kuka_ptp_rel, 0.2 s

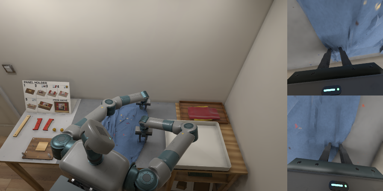R joints 83 20 -109 104 -101 68 -114, 528 -34 15, -1 4 -100, 35 -93 -5, 34. L joints 76 2 -94 35 -112 67 -120, 856 107 18, 30 15 -94, -36 93 4, 35. Torso joints 737. Base. Camera -233 -347 1349, 66 27 -70, 40 -92 2

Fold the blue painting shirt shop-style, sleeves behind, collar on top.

R: PTP_REL {A1 -0.10, A2 0.16, A3 0.17, A4 -0.26, A5 0.54, A6 -0.16, A7 -0.62}
R: GRIP(31.3)
L: PTP_REL {A1 -0.04, A2 -1.01, A3 0.21, A4 -2.20, A5 0.46, A6 0.16, A7 -1.42}
L: GRIP(30.6)
